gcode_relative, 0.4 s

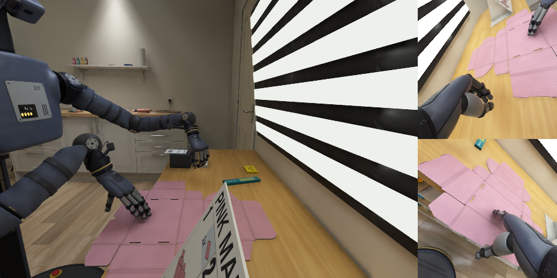R 379 -51 19, -20 0 -98, 98 0 -20, 96, tips 17 13 127, 25 136 106, 8 144 110, -16 136 106, -35 120 90. L 604 226 71, 0 0 -100, -50 86 0, 3, tips 15 -38 125, 21 -56 125, 4 -56 125, -12 -56 122, -27 -59 109. Base. Camera 653 -605 376, 1 98 -22, 100 -1 2

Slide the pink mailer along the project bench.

T1 G91 G1 X0.4 Y-0.2 Z0.7 A0.0 B0.0 C0.0 S94.8
T1 M100 (middle) -9.1 -3.5 1.1
